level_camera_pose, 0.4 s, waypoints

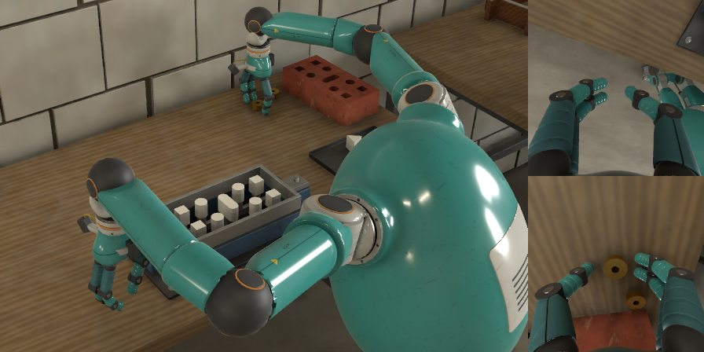R 6 1187 2017, 0 100 0, -52 0 85, 57, tips 0 -40 146, 12 34 147, -12 34 147. L -219 1029 1106, 1 100 0, 62 0 78, 24, tips 0 21 146, 12 -20 146, -12 -20 147. Base. Camera 2059, 1 58 82, 100 -2 0
R501797754500600500448500585057t500500500i500500500m500500500 L445757526501600500562500578024t500500500i500500500m500500500 B500500500

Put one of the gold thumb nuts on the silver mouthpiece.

R501797754500600500448500585043t500511499i500493499m500493499 Lt500500499i500499499m500499499
